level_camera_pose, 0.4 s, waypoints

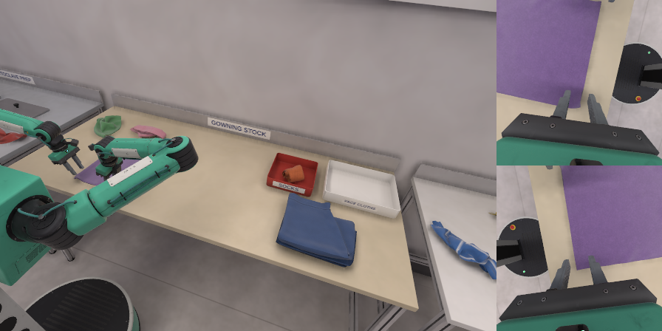R -565 829 890, -22 96 14, 30 -7 95, 37. L -745 830 947, 26 97 0, -30 8 -95, 34. Base. Camera 901, 4 62 78, 100 -7 0
R359707472478596514530493595037 L314708487526597500470508405034 B500500500

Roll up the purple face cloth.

R355717473480596519532488594032 L314717487527596504469513406032
